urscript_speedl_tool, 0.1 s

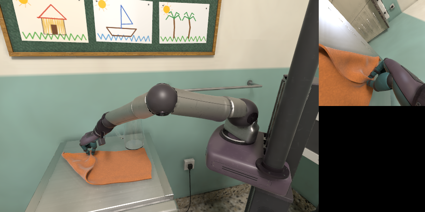R -348 536 716, -8 97 24, -99 -5 -14, 0, tips 15 37 126, 18 53 126, 6 45 63, -10 42 56, -22 41 51. Camera 576, 0 36 93, 100 -1 0

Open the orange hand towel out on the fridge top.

speedl(in_tool([0.002, 0.003, -0.035, 0.00, 0.08, 0.01]), a=5)
rq_move(255)
set_thumb([0.000, 0.000, 0.000])
set_index([0.000, 0.000, 0.000])
set_middle([0.000, 0.000, 0.000])
set_ring([-0.001, 0.016, -0.006])
set_little([0.000, 0.000, 0.000])
